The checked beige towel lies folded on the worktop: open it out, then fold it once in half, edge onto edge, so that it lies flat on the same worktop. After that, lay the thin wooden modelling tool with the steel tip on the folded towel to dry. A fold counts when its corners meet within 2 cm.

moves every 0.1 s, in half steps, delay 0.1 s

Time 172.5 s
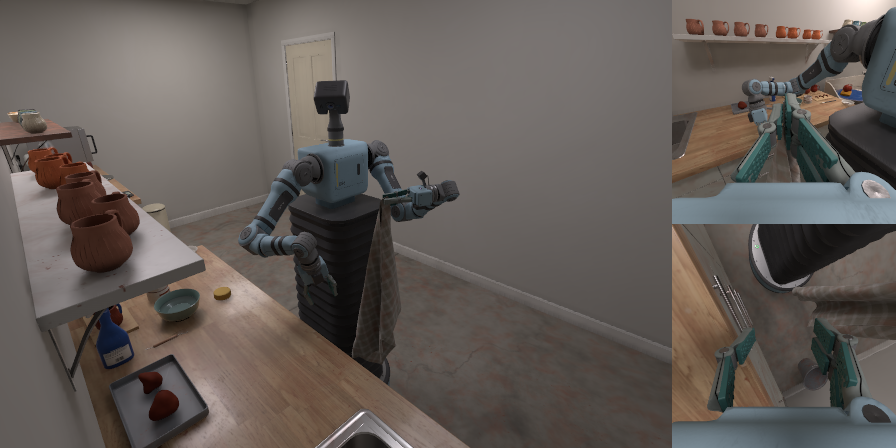C523 R482673506517595527591474534073e426629528 L541601541403504476476500597002e565633594

R517496492512536503500 L494424499
R518496493516532503496 L494426499498504504500
R520496494523530503500 L493424501498504504500
R521496492524528504500 L493426501498504504500
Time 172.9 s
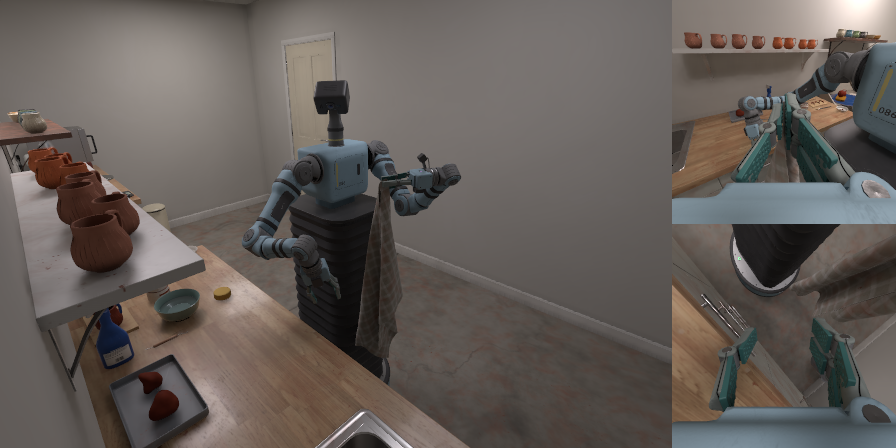C523 R486672505522592531596474508069e429631527 L540586540402503479479500598002e568625588

R523498493524528504500 L494426499499504502500
R522498495524528504497 L494426499499504502500
R521498496524528504500 L493426501500504504500
R521498496524528504500 L493424501500504504500
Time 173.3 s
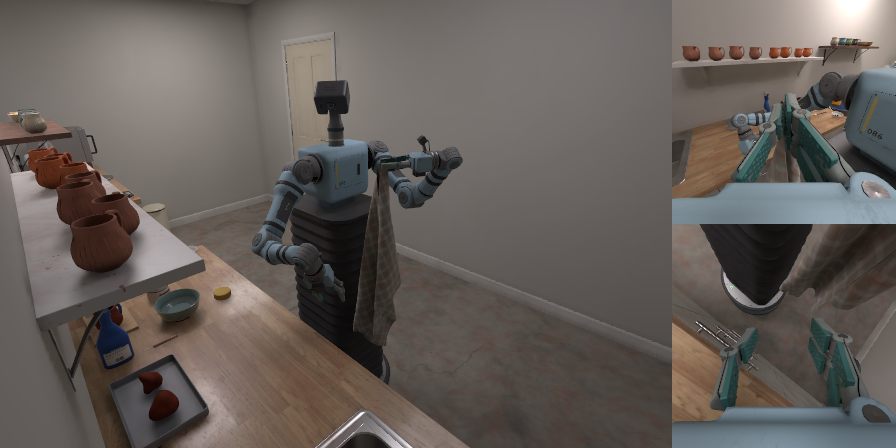C523 R490672503527586543596478484066e437633524 L539571540402503482482500598002e571615583

R523500497524528504500 L493424501498504504500
R523500497523528503496 L493426501499504502500
R523500497523528503500 L493426501499504502500
R523498497524528504500 L493426501499504502500
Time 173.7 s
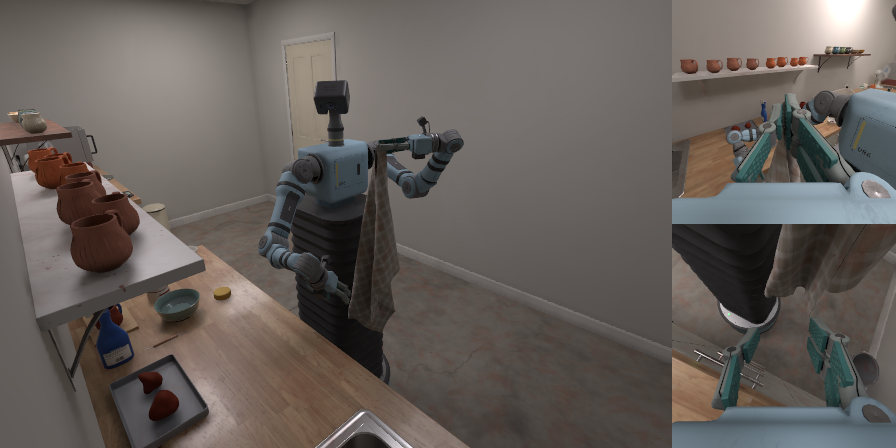C523 R495672502534578552591486461062e443634523 L537555540401502486486500599002e573603579

R523498497524528504500 L494432499498502504500
R523500497523528503500 L494438499498502504500
R517500497518524504500 L496452500
R512498497514516502497 L497466501
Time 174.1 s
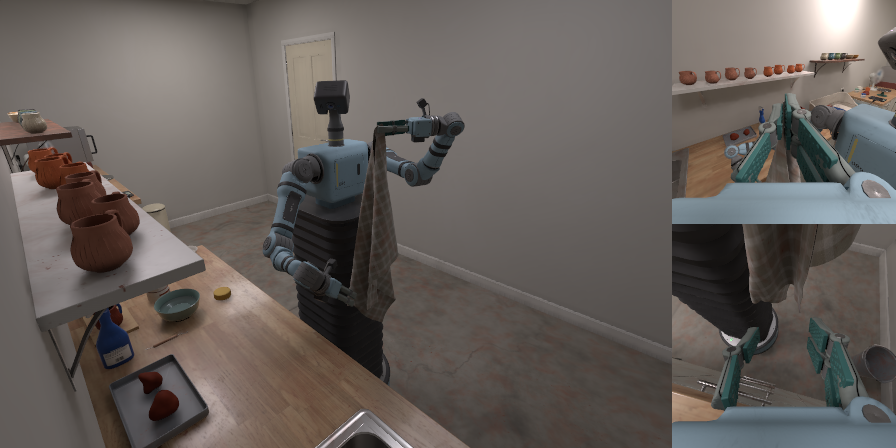C523 R500672501543570557582497443062e447635522 L536542540401501488488500599002e575591578

R507500499508510501500 L499480502
hold
hold
L499500502502502501500
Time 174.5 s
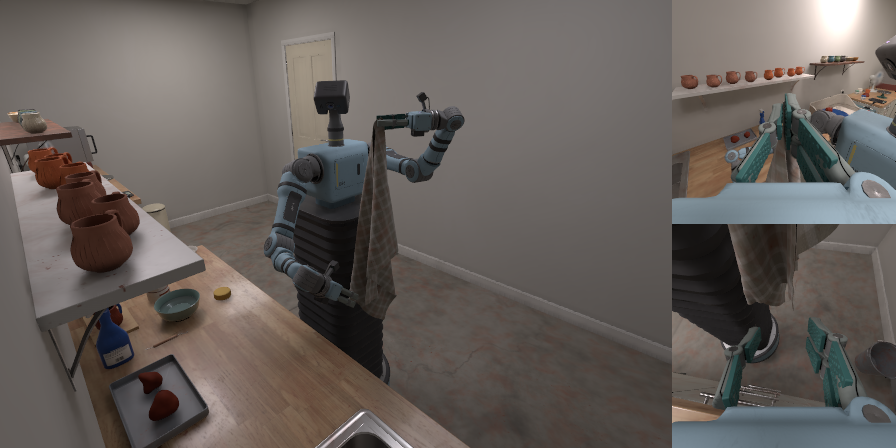C523 R501672501546567558578500438059e448635521 L536538540401500488488500599002e575587578

hold
hold
L500500500
hold
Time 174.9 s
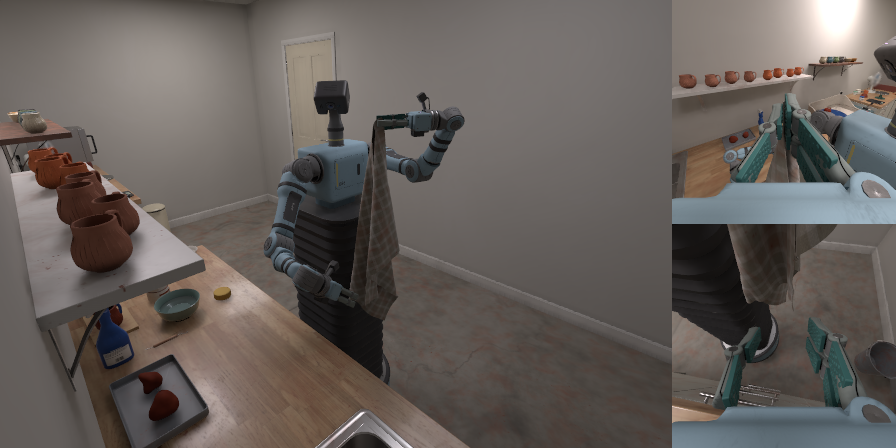C523 R501672501546567558578500438059e447635522 L536538540401500488488499599002e575587577

hold
hold
hold
hold
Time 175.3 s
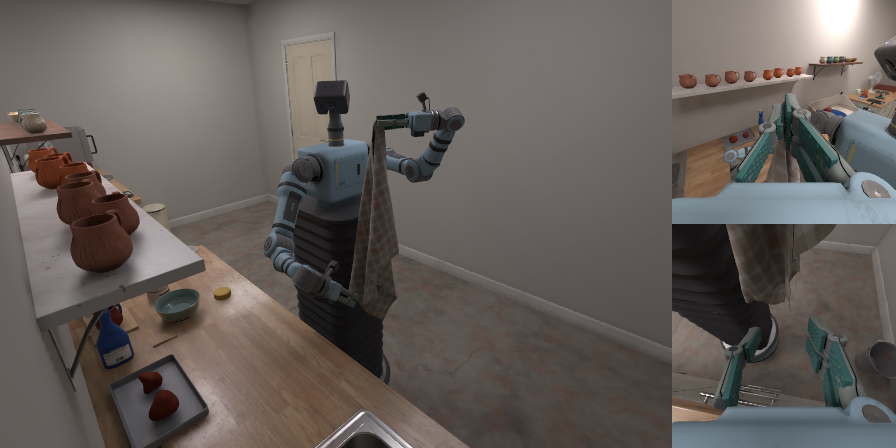C523 R501672501546567558578500438059e447635522 L536538540401500488488500599002e575587577

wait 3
R509506509
R522514519501500498495
R536528533502500496500
R547536543503502497492
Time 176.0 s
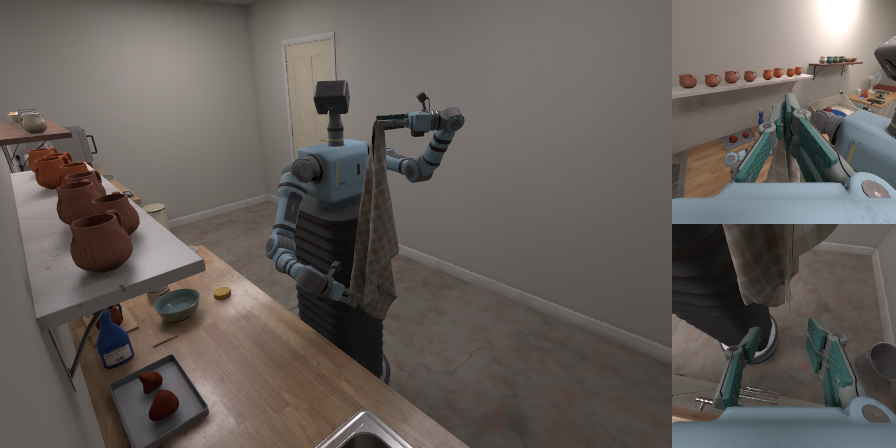C523 R504674504546567558578500438055e448636523 L536538540401500488488500599002e575587577

R551538547503502497500
R550538544503502497497
R538534537
R526528529
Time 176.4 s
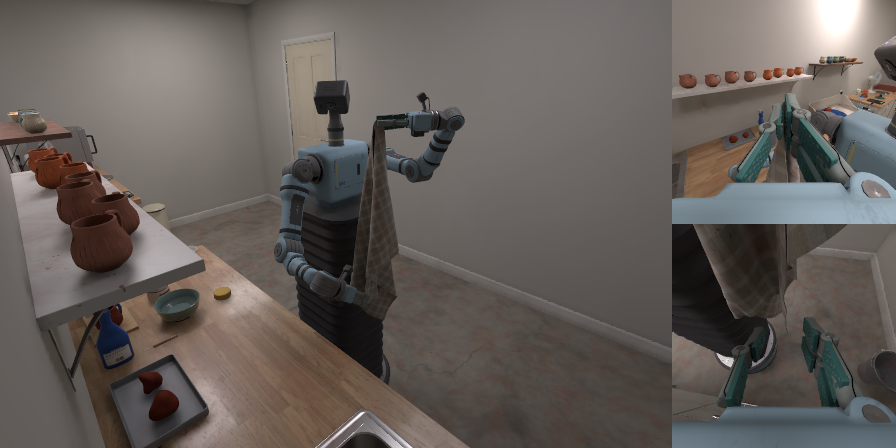C523 R514682513548564560578500437048e454642529 L536538540401500488488500599002e575587577

R521526527
R520526524498502499496
R519522522
R514518517
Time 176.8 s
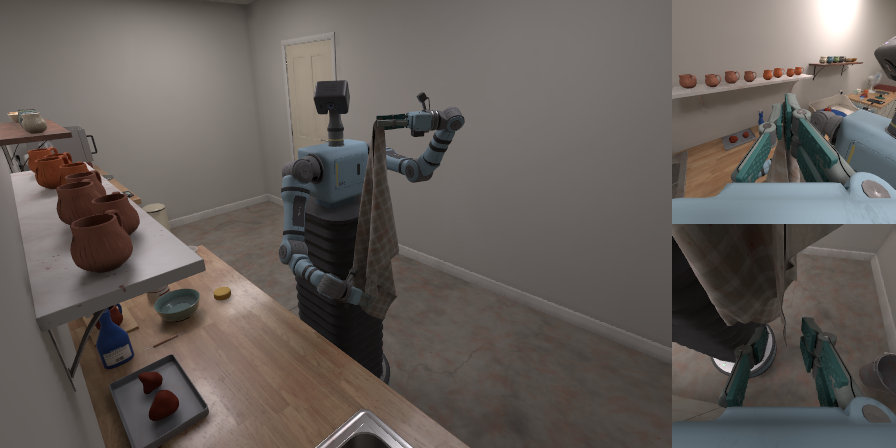C523 R518687518549564559577500437044e457646534 L536538540401500488488500599002e575587577

R509510510
hold
hold
hold
R503502503500500500480
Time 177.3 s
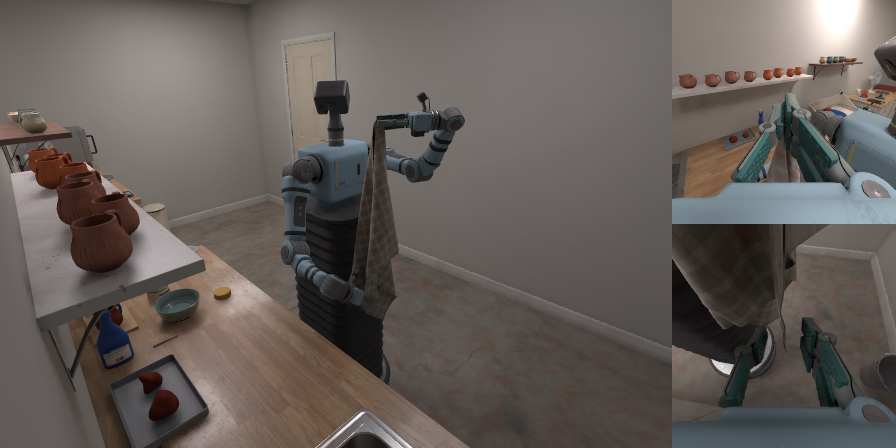C523 R520689520549564559577499437044e459647536 L536538540401500488488500599002e575587577

R505504504500500500460
R505504502500500500460
R502502501500500500467
R500500500
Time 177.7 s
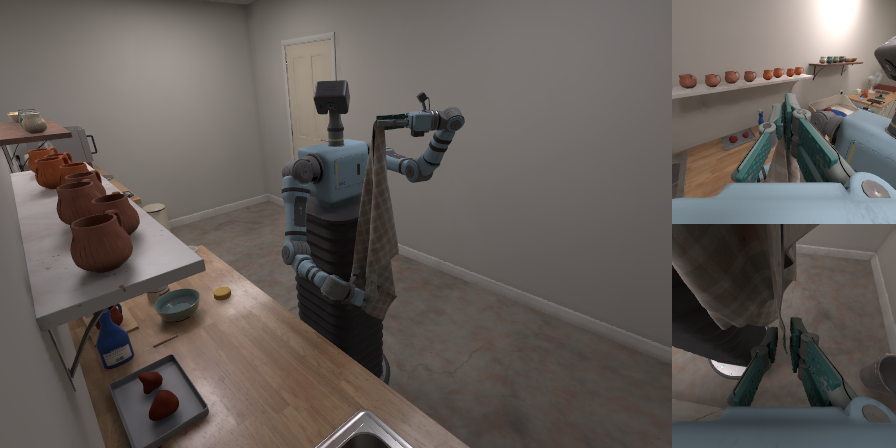C523 R521690520549564559577499437005e459648536 L536538540401500488488500599002e575587577

hold
hold
hold
R498492490504504502500 L503502497498498499500
R495482476505508504500 L507502490
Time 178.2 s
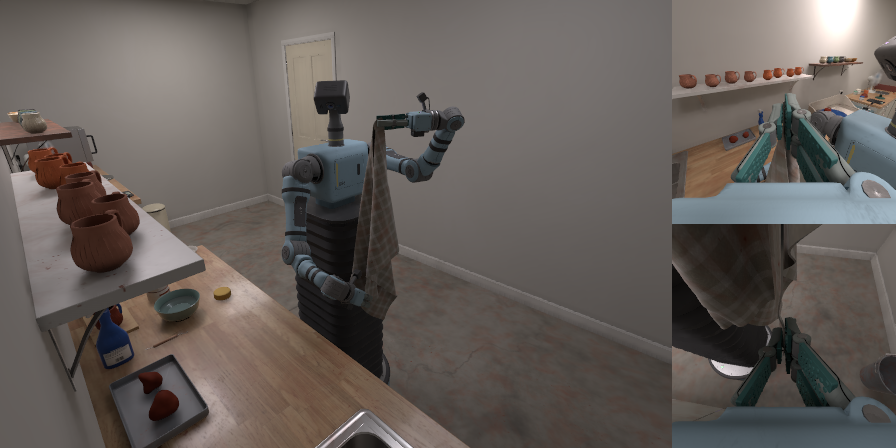C523 R521690520549564559577499437002e459647536 L536538540401500488488500599002e575587577

R491470461505510504500 L512504483500496500500
R488458453501510503500 L514504478500492500500
R485436441493508497500 L518506473500488500500
R484420434483504495500 L520506470500488500500
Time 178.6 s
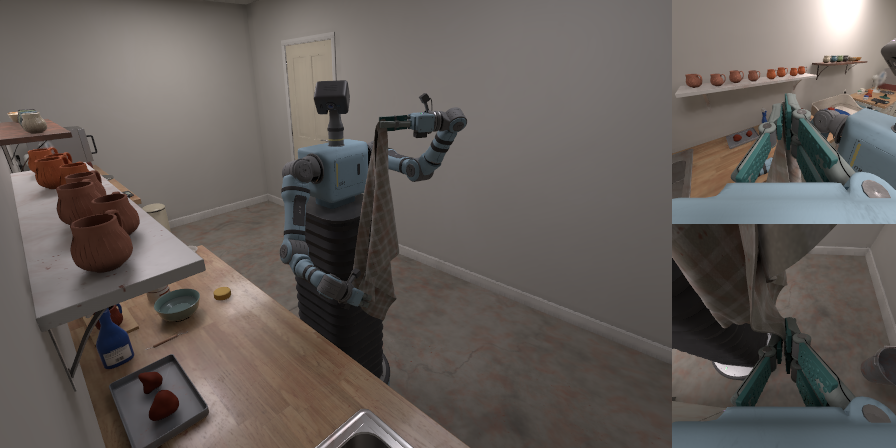C523 R519684513551564558573503432002e458644531 L538539537401500485485500599002e576586578

R485412434477500492500 L523508469500488500500
R487412440474496489500 L523508469500486500500
R487408446469492486500 L522508470500486500500
R488402449463490486500 L521506472500488500500
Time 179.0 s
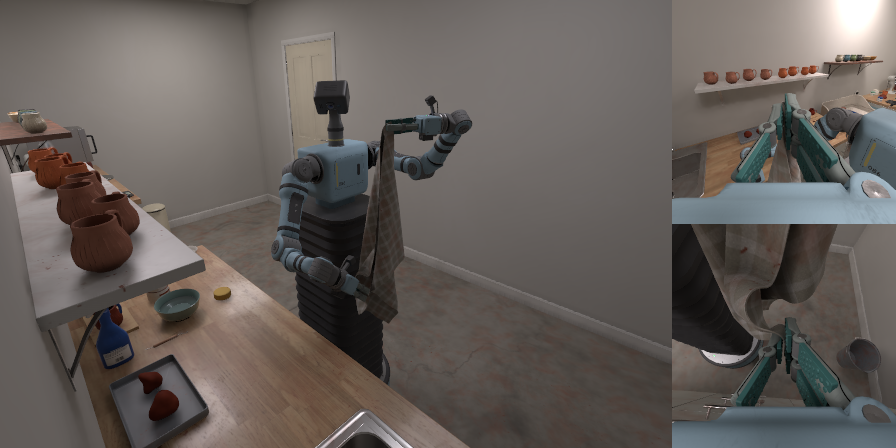C523 R516667500555569547572489432002e452637523 L542541531403500477477500597002e577585579

R490396454459488484500 L518506473500488500500
R493396457457488483500 L518504475500488500500
R493392457455488484500 L518506475500488500500
R490394458456488485500 L517504477500488500500
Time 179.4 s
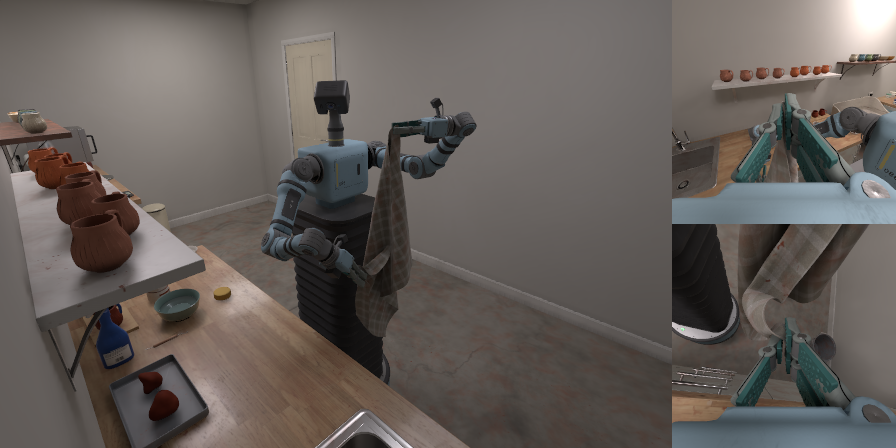C523 R513647490559575531575464444002e446628516 L546542525405500470470500595002e579584579

R490394458459490484500 L518506475500488500500
R490398458462494483500 L519506476500488500500
R488398458463496484500 L521506472500486500500
R486404457463498484500 L519506471500486500500
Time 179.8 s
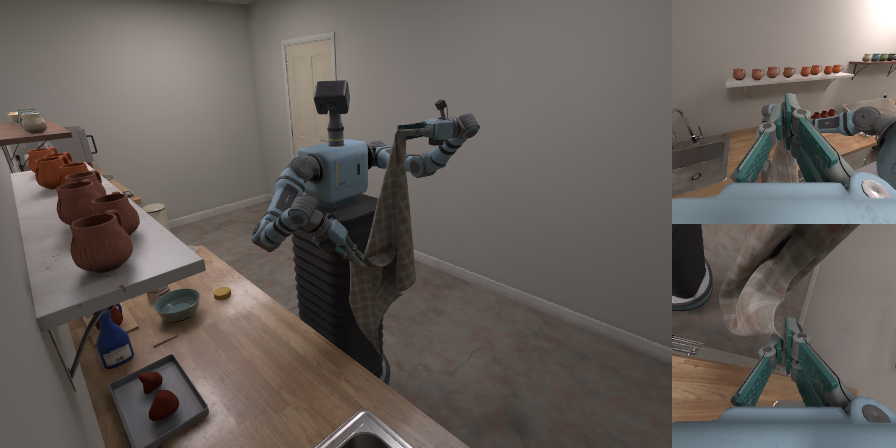C523 R511625481565575512573443462002e441617510 L550543520407500463463500593002e579583580

R485404456462496483500 L519506471500486500500
R484406458458496481500 L521506472500484500500
R484408458455496482500 L521506472498484499500
R483410460453496482500 L522506470500484500500
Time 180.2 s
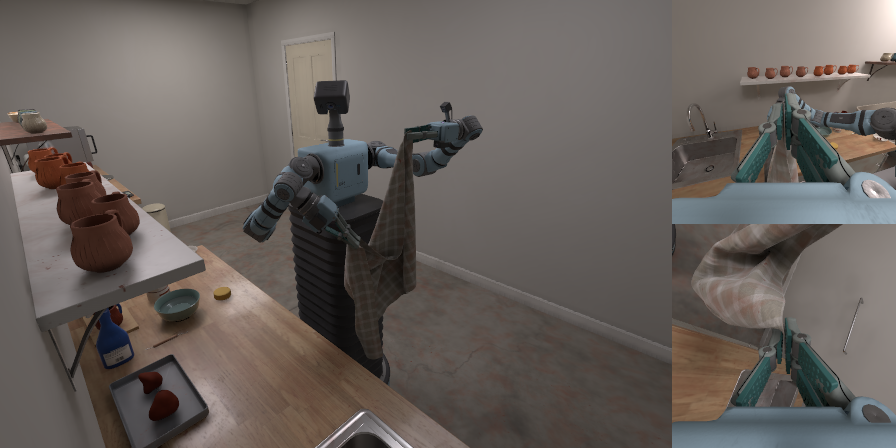C523 R508606472572569495567428481002e436607508 L554545514411500454454500589002e580582580

R481412459453494483500 L521506472500486500500
R482416457453496483500 L521506472500484500500
R481420454452496485500 L522508470500484500500
R481426454452498485500 L522508470500484500500
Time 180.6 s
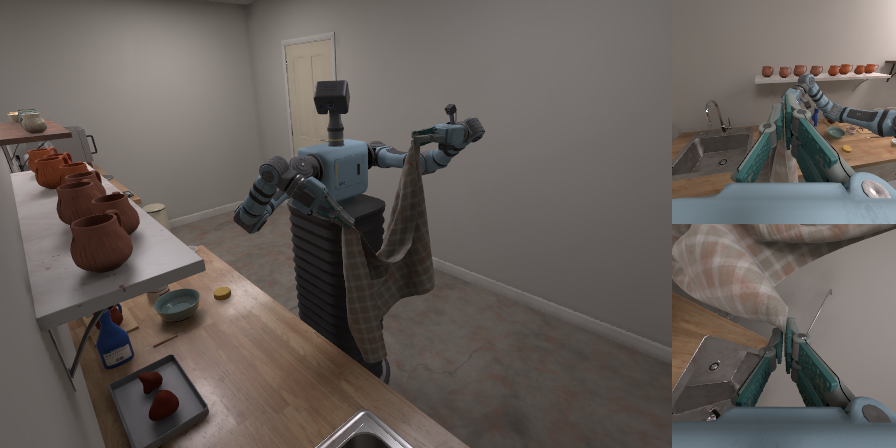C523 R504589464580556478559420507002e431600508 L558546508416500446446500584002e580581580

R478434455454498486500 L521506472500484500500
R477440453456500487500 L520506474500484500500
R475444452455502489500 L518506475500486500500
R475448452454504490500 L517506477500488500500
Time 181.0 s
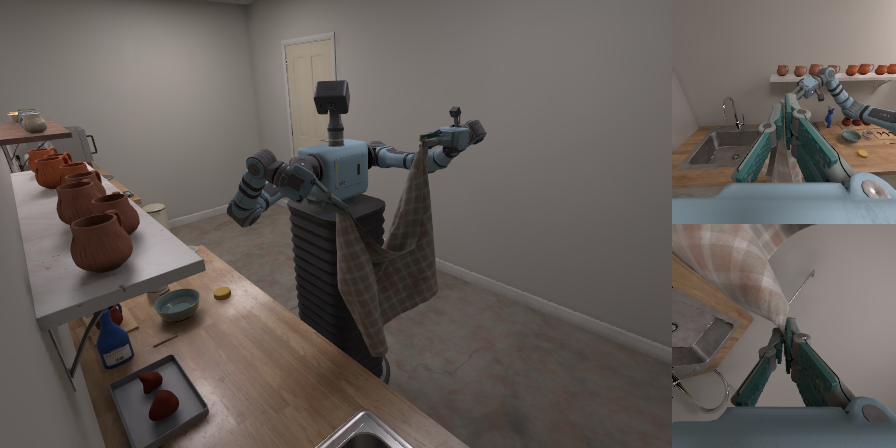C523 R499575455585540465551421534002e426595509 L562548502422500437437500578002e581581580

R474452451451504491500 L517506477500488500500
R474454451450506493500 L516506479500488500500
R472458450450508495500 L513506482500488500500
R474462451451510498500 L513506482500488500500
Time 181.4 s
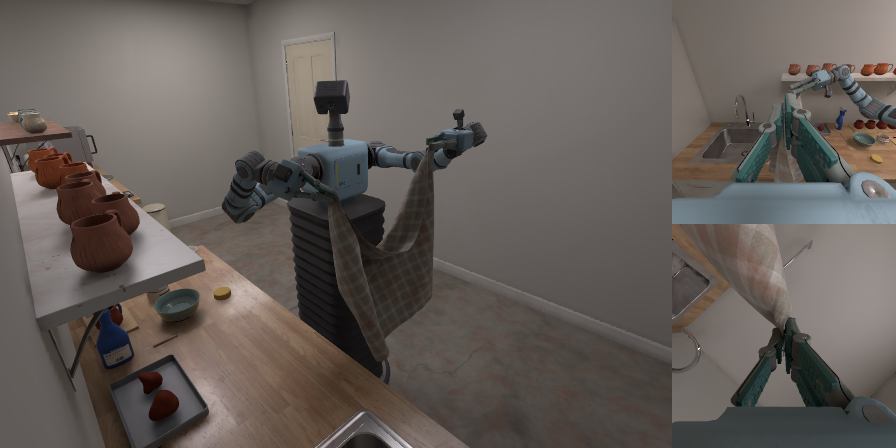C523 R494565445585522453548433557002e422593511 L566549497427500431431500573002e580580580

R473464453451512498500 L513506482500488500500
R473466453451514498500 L513506482500490500500
R473472453452518499500 L513506482500490500500
R473478453454520499500 L513506482500490500500
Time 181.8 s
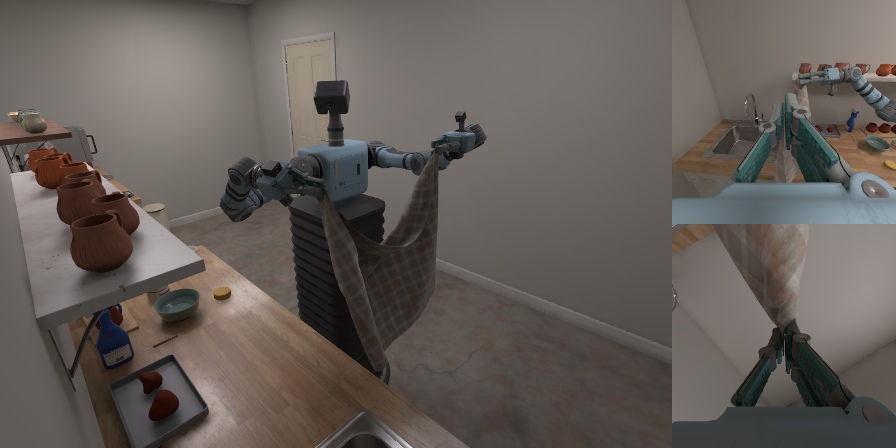C523 R488558436582503443552455572002e421592512 L568551493433500426426500567002e580581580

R471484452455522498500 L513506482500488500500
R473490453457524498500 L513506482500488500500
R473496453461528498500 L513506482500488500500
R473502453465530495500 L515508480500488500500
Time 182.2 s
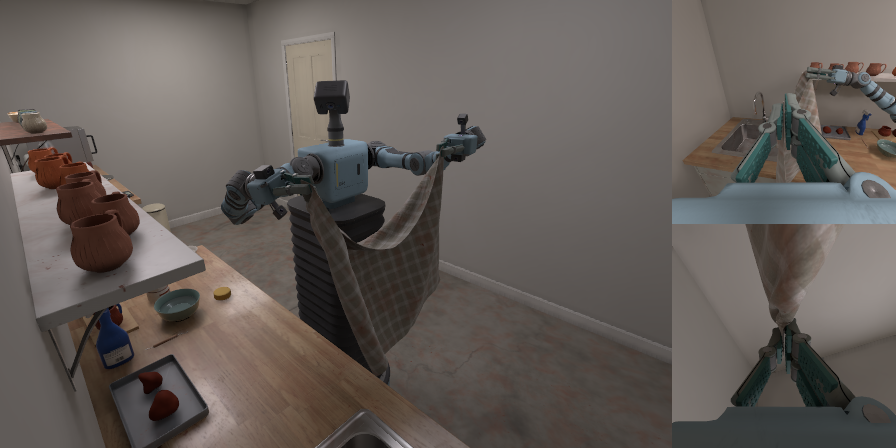C523 R483554426574483434562477575002e422595512 L571552489438500422422500562002e579581580

R474504456468532493500 L515508480500488500500
R475506454470536489500 L513508482500488500500
R475506454474540484500 L513508482500488500500
R474506456481542483500 L514508484499490502500
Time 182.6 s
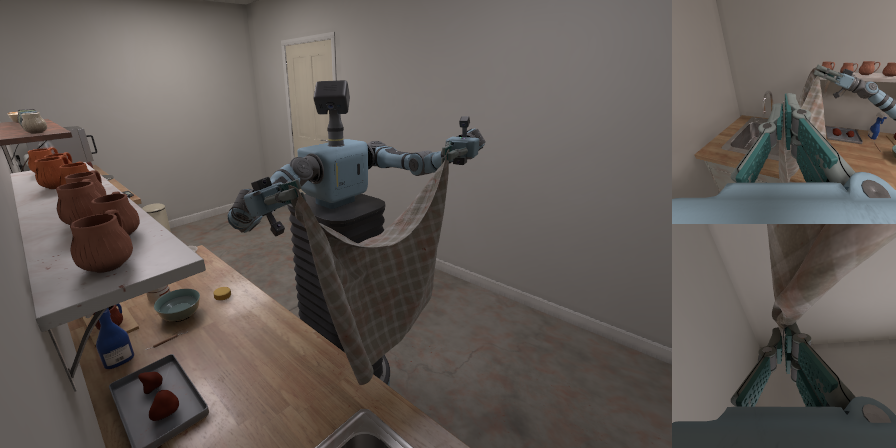C523 R477554417557464426576490564002e427602510 L573554485444500417417500556002e578581579

R479506464489534484500 L514510484500490500500
R488504482495520491500 L513510486500490500500
L508504492
hold
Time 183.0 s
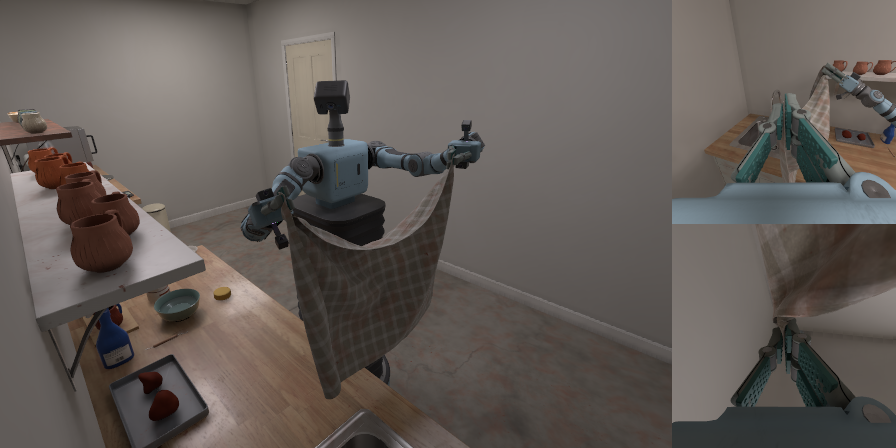C523 R473555410537452420587487548002e436608508 L576556481450500413413500550002e578582579

L499498502
hold
hold
hold
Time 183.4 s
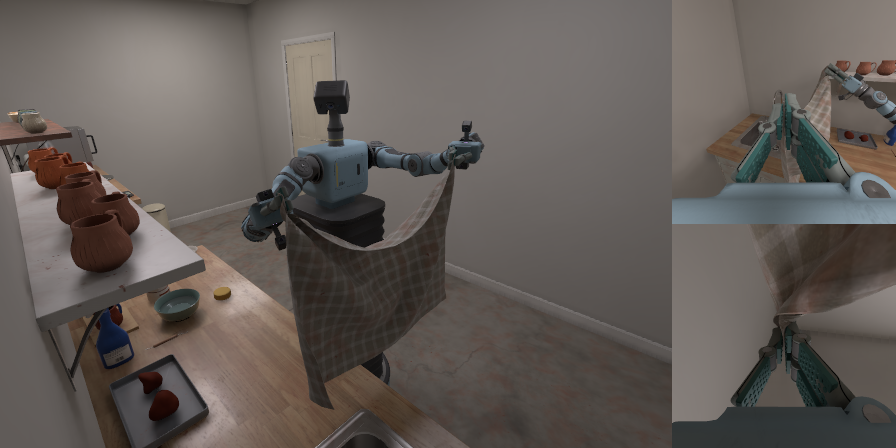C523 R473555410536452420587487547002e436608508 L576556481451500413413500549002e577582579

hold
hold
hold
hold
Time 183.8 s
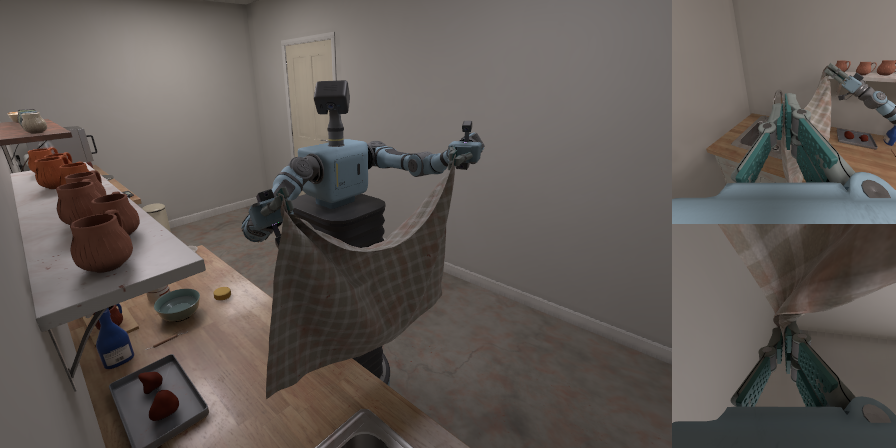C523 R473555410536452420587487547002e436608508 L576556481451500413413500549002e577582579

hold
hold
hold
hold
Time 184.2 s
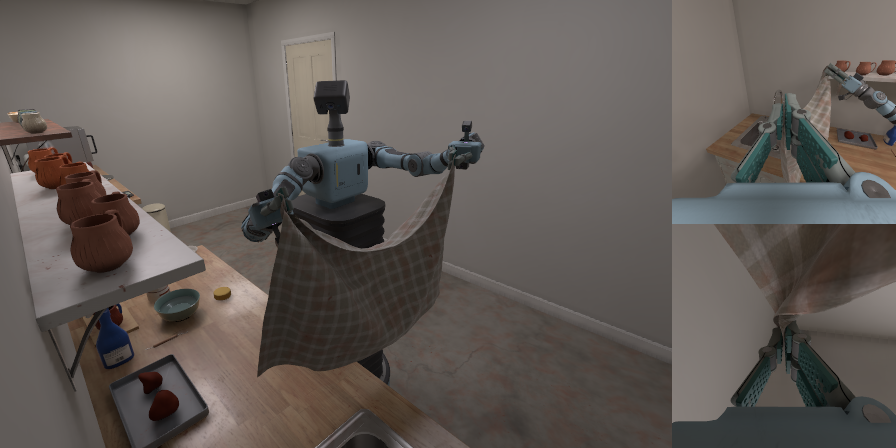C523 R473555410536452420587487547002e436608508 L576556481451500413413500549002e578582579

hold
hold
hold
hold
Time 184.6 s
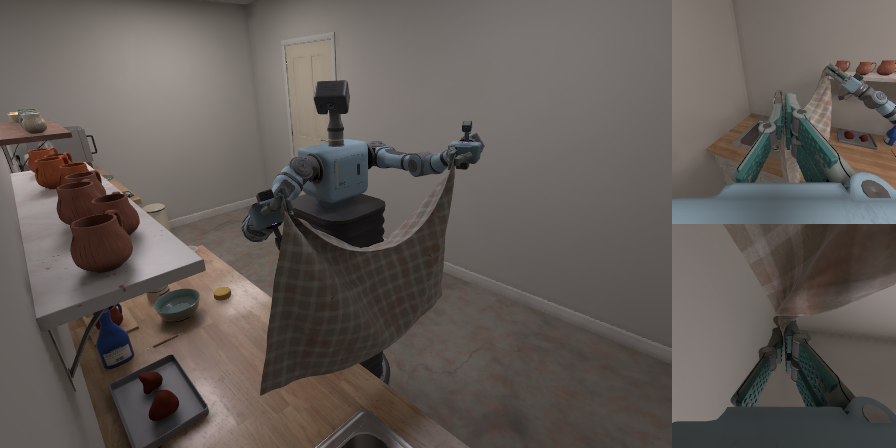C523 R473555410536452420587487547002e436608508 L576556481451500413413500549002e578582579

hold
hold
hold
hold
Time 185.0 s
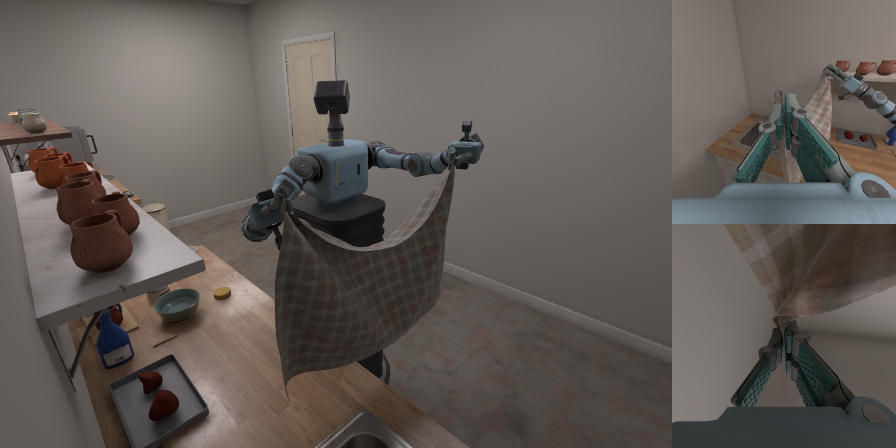C523 R473555410536452420587487547002e436608508 L576556481451500413413500549002e578582579

hold
hold
hold
hold
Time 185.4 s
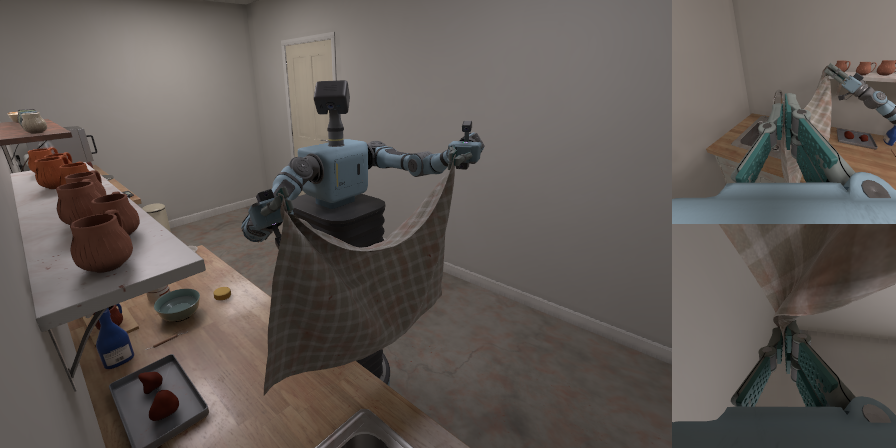C523 R473555410536452420587487547002e436608508 L576556481451500413413500549002e577582579

hold
hold
hold
hold
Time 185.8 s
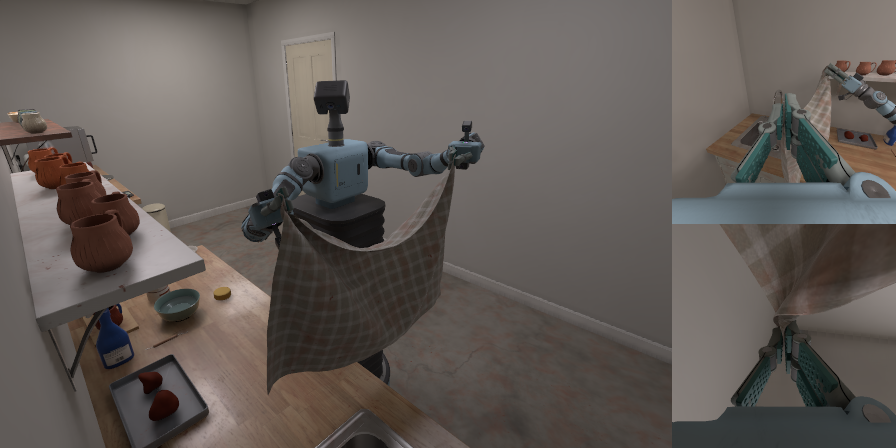C523 R473555410536452420587487547002e436608508 L576556481451500413413500549002e577582579

hold
hold
hold
hold
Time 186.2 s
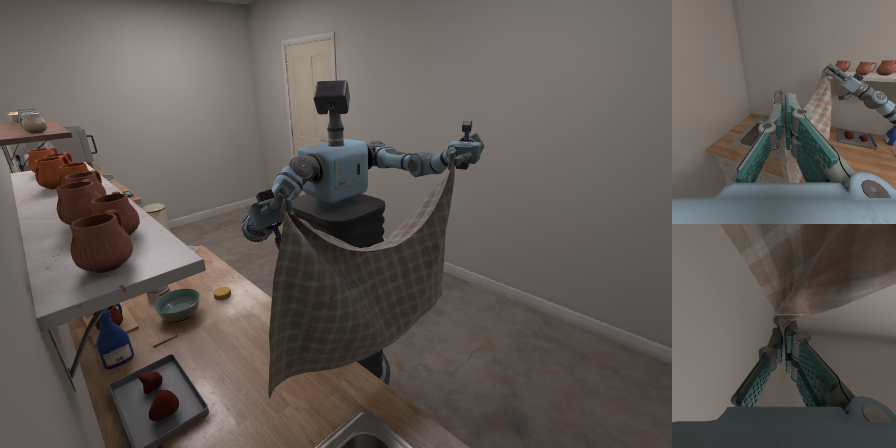C523 R473555410536452420587487547002e436608508 L576556481451500413413500549002e578582579

hold
hold
hold
hold
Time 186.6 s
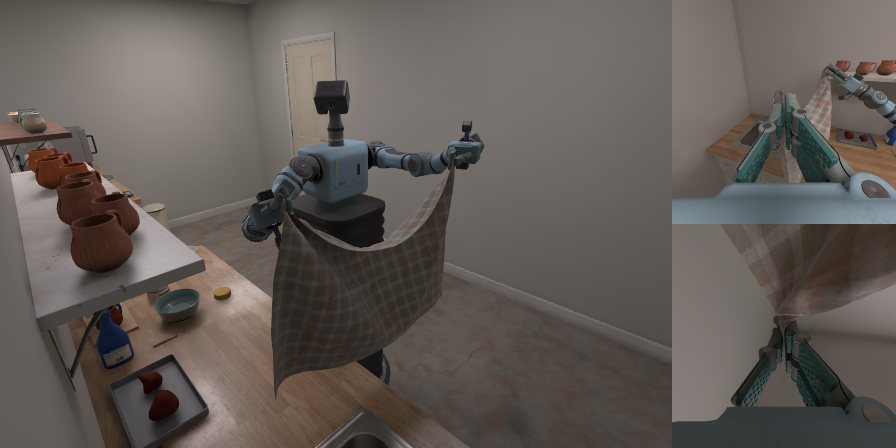C523 R473555410536452420587487547002e436608508 L576556481451500413413500549002e578582579

hold
hold
hold
hold
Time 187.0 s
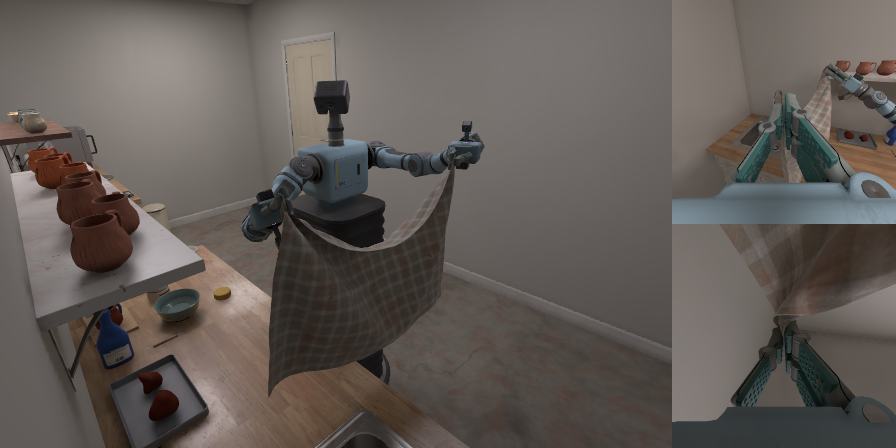C523 R473555410536452420587487547002e436608508 L576556481451500413413500549002e578582579

hold
R477488488496512494500 L503504497500496500500
R454480475495526487500 L507510494
R443480466498534484500 L508516492500494500500
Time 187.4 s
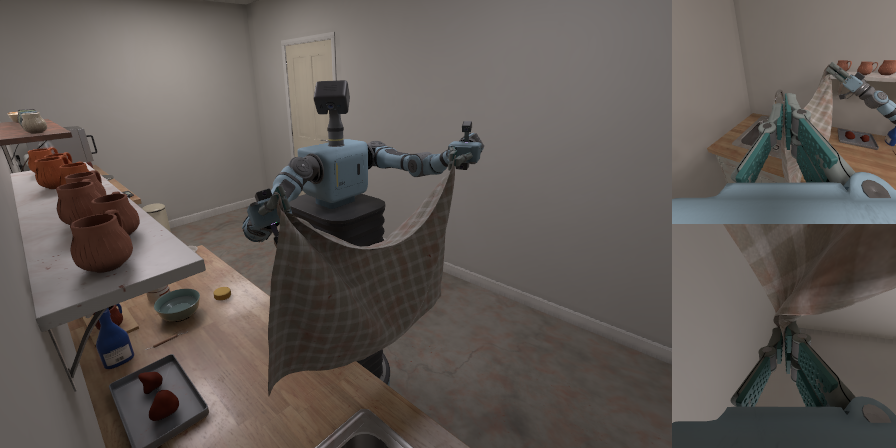C523 R470554408531450419589486543002e437608508 L576557481452500412412500548002e577582579

R443490461502536486500 L510518493500494500500
R444500460508536486500 L510518493500494500500
R447508461513536486500 L510516493498496499500
R455518463516534488500 L510516491500496500500
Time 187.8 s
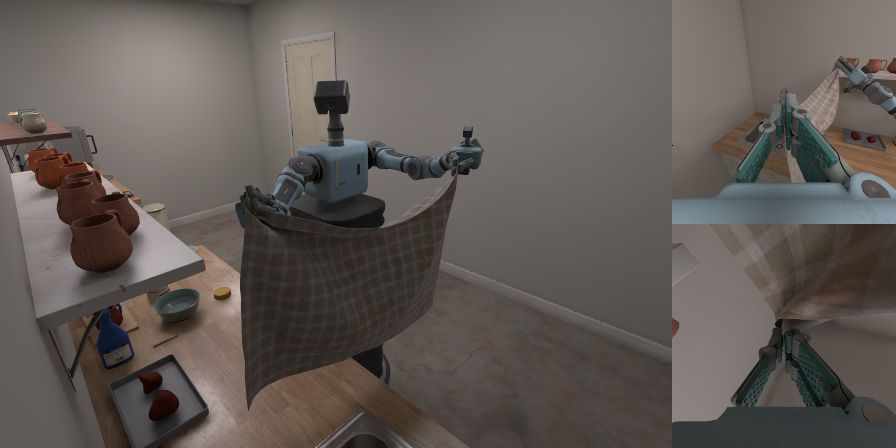C523 R459552401506450414595476521002e444606505 L578560479455500411411500545002e577585578

R465524465520532489500 L509516491500494500500
R476532465526528492500 L504516486500494500500
R486538468532526492500 L497516481500494500500
R500542471533520495500 L497516481500494500500
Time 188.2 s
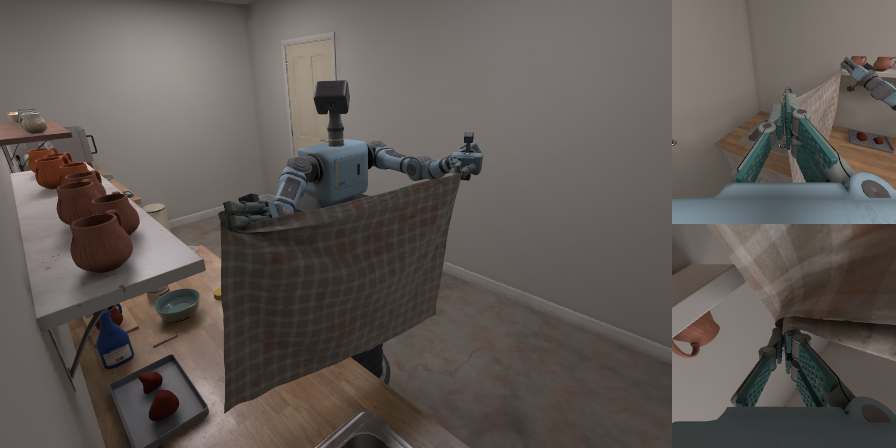C523 R452557394485463408595469497002e453602502 L579564476458499409409500542002e577585578

R511542474534514498500 L502516486501494498500
R520540478535508500500 L510516493501496498500
R527538484535504500500 L515514500500496500500
R533534490532500501500 L519512506500496500500
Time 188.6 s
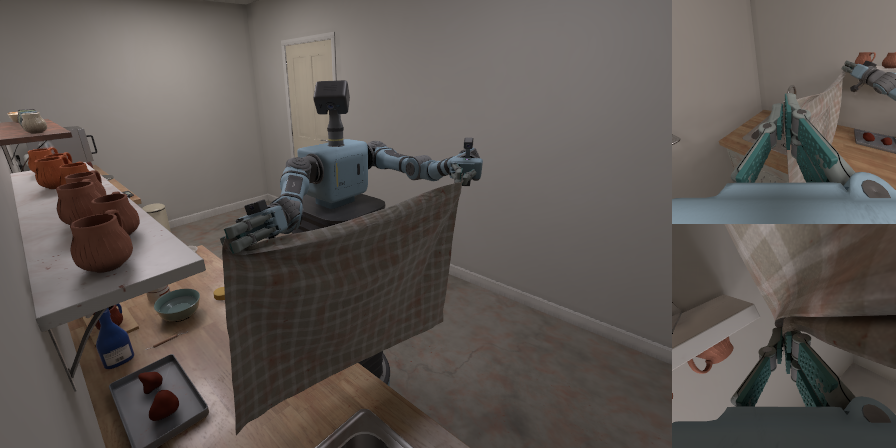C523 R454566388476486404594470481002e461596500 L580567473461500408408501539002e575585578

R533526495525498502500 L518510508500496500500
R521514498514498502500 L512504508
R507504499506500501500
L500500500
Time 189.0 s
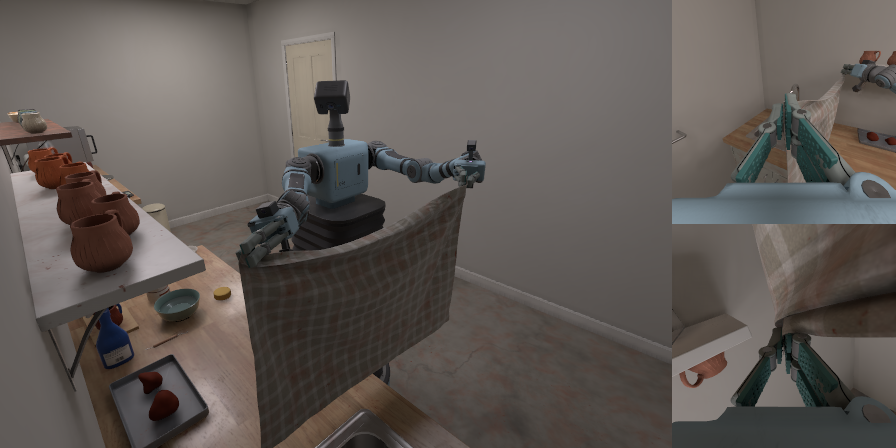C523 R460570387477500403594474478002e466591499 L583569475462500407407500538002e576587578

hold
hold
hold
hold
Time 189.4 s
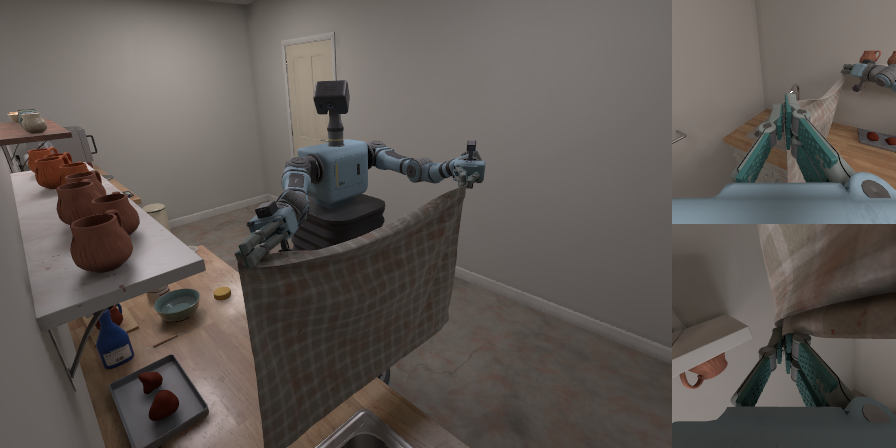C523 R460570387477500403594474478002e466591499 L583569474462500407407501538002e577587578

R500498504
L503498503
hold
hold
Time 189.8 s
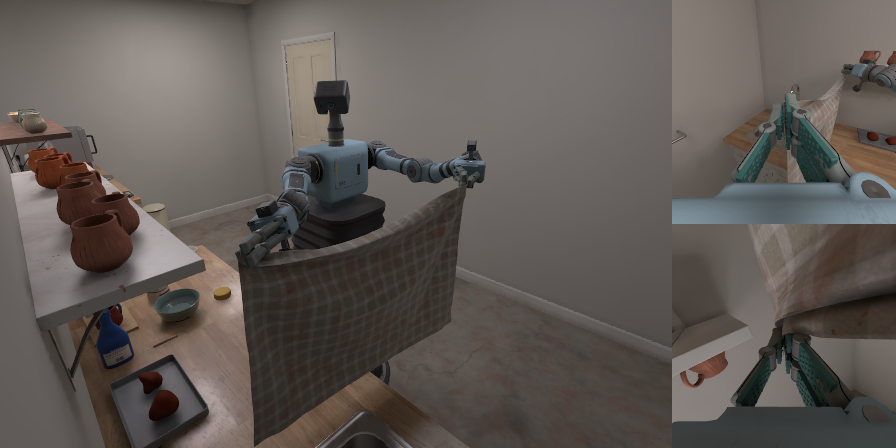C523 R460570387477500403594474478002e466591499 L583569475462500407407501538002e577587578

hold
hold
hold
hold
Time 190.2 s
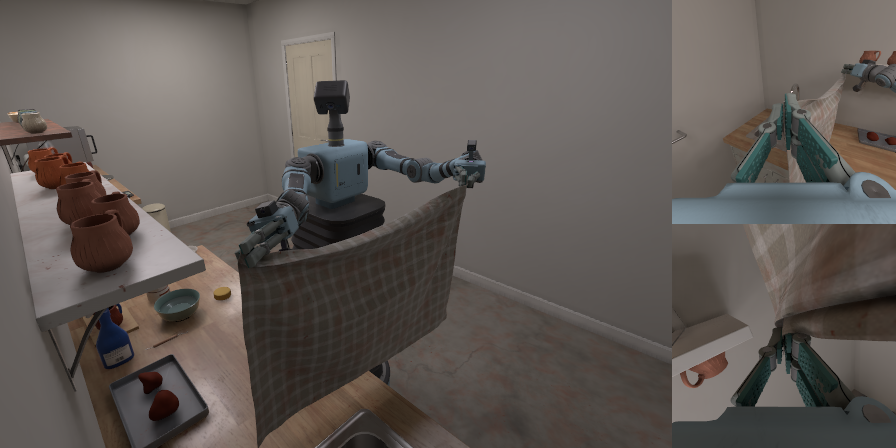C523 R460570387477500403594474478002e466591499 L583569475462500407407501538002e577587578

hold
hold
hold
hold
